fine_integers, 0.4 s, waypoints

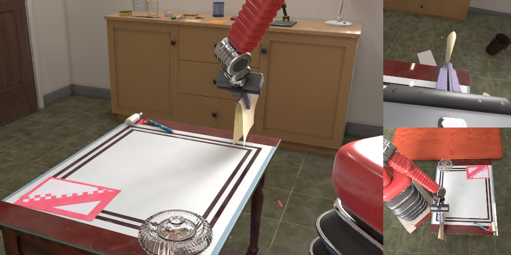R 634 121 761, 51 -49 -71, -70 -71 -1, 2. Camera -491 789 1195, 85 -36 -37, -39 -92 1
63400,12107,76054,24688,-10226,10245,194

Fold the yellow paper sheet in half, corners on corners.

63140,19155,75948,25138,-11254,11276,509
